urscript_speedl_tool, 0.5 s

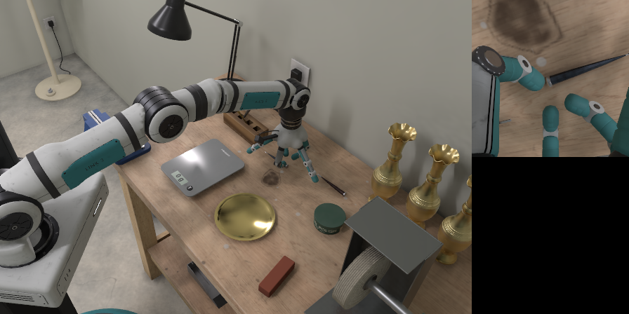R 154 955 976, 0 100 0, 55 0 84, 30, tips 0 -23 133, 113 -37 129, 14 18 132, -13 19 133, -113 -36 129. Camera 986, 0 69 72, 100 0 0

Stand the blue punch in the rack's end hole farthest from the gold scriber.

speedl(in_tool([0.029, 0.013, 0.028, -0.01, -0.01, 0.50]), a=5)
rq_move(206)
set_thumb([0.000, 0.000, 0.000])
set_index([0.000, 0.000, 0.000])
set_middle([0.000, 0.000, 0.000])
set_ring([0.000, 0.000, 0.000])
set_little([0.000, 0.000, 0.000])
